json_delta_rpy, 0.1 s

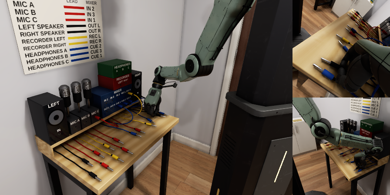R 481 145 -1, 5 -5 -100, -68 73 -7, 0, tips 22 45 128, 25 64 130, 8 53 83, -14 49 74. Base. Camera -464 469 539, 88 -25 -39, -27 -96 2

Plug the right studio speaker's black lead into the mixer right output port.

{"arm": {"thumb": {"thumb_x": -0.5, "thumb_y": -2.5, "thumb_z": 1.1}, "index": {"index_x": -0.6, "index_y": 2.0, "index_z": 1.1}, "ring": {"ring_x": 0.0, "ring_y": 1.0, "ring_z": -1.2}}}
